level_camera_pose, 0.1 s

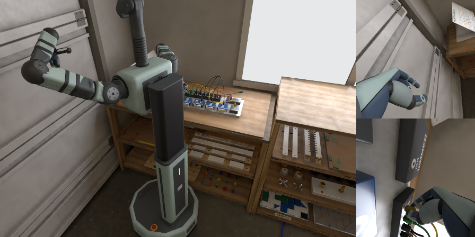R 51 919 1657, 76 63 -16, 21 -1 98, 2, tips 13 29 105, 13 50 106, 5 38 53, -8 36 47. L -642 494 1147, 0 100 0, 49 0 -87, 11, tips 13 -23 105, 13 -56 105, 5 -36 62, -8 -34 55. Base. Camera 996, -2 58 81, 100 3 0
R513730664576563484521499598002t500500500i500500500m500500500r500500500 L339623537500600500549500413011t500500500i500500500m500500500r500500500 B500500500

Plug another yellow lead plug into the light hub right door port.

R513730664576563484522499598002t501500499i500501499 Lt500501499r500500499
